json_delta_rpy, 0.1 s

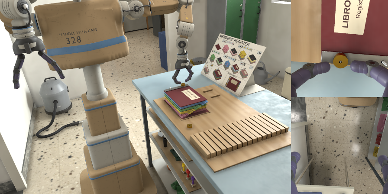R 470 -217 395, 0 0 -100, 0 100 0, 126, tips 0 -74 146, 0 74 147. L 185 477 99, 1 0 -100, 11 -99 0, 29, tips 0 24 130, 0 -21 130. Base. Camera 1310 -108 679, -85 26 -46, 34 93 -10

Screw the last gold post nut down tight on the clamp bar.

{"left": {"position": {"x": 0.9, "y": 3.2, "z": 18.7}, "rotation": {"roll": -1.5, "pitch": -2.3, "yaw": 4.1}, "grip": 0.29}}
